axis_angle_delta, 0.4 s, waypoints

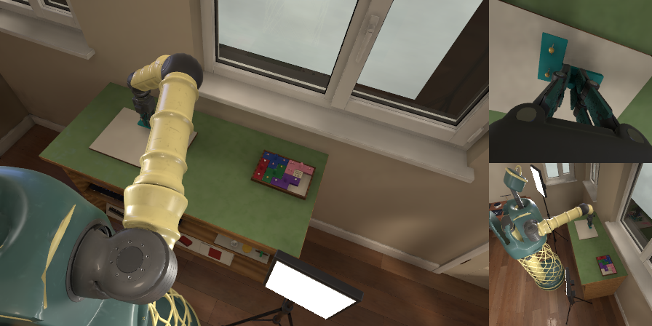R 851 96 89, 0 0 -100, -24 -97 0, 12. Base. Camera -85 -411 1200, 57 3 -82, 13 -99 6

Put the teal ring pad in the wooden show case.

position: -1.9 -7.7 3.7; rotation: -0.02 0.02 1.00 9.9; gripper: 0.0
base: 0.0 0.0 0.0
